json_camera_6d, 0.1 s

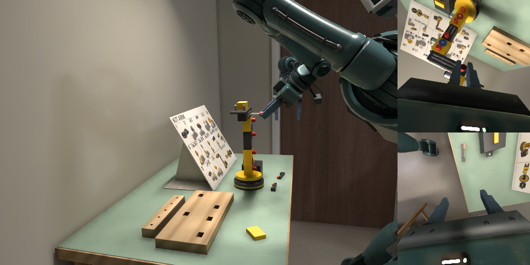R 359 -62 1227, 5 98 19, -95 -1 31, 74. L 210 -61 954, -58 62 52, -29 44 -85, 14. Base. Camera 1164, -5 -98 -18
{"right": {"position": [0.359, -0.062, 1.227], "rotation": [-0.309, 0.191, -0.931, -0.950, -0.013, 0.313], "gripper": 0.074}, "left": {"position": [0.210, -0.061, 0.954], "rotation": [0.760, 0.645, 0.079, -0.287, 0.442, -0.850], "gripper": 0.014}, "base": [0.000, 0.000, 0.000]}

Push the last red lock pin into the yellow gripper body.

{"right": {"position": [0.358, -0.062, 1.227], "rotation": [-0.309, 0.191, -0.931, -0.950, -0.013, 0.313], "gripper": 0.074}, "left": {"position": [0.202, -0.060, 0.956], "rotation": [0.760, 0.645, 0.080, -0.286, 0.442, -0.850], "gripper": 0.000}, "base": [0.000, 0.000, 0.000]}
